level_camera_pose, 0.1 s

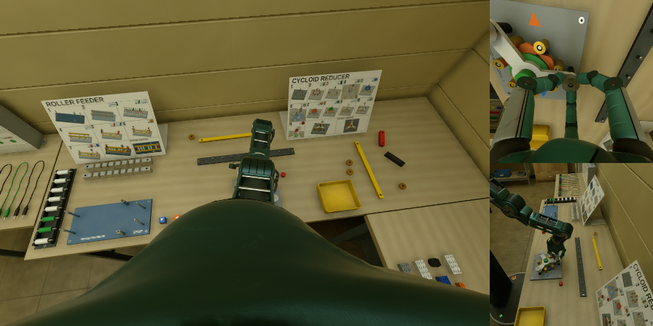R 43 831 394, 1 100 0, 28 -1 96, 22, tips 0 -20 151, 16 9 150, -16 9 151. Base. Camera 902, 0 88 48, 100 0 0
R511708348501600500528499596022t500500500i500500500m500500500 B500500500

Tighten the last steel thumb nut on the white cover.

R511707348500600500571500570007t500527484i471481478m530481477
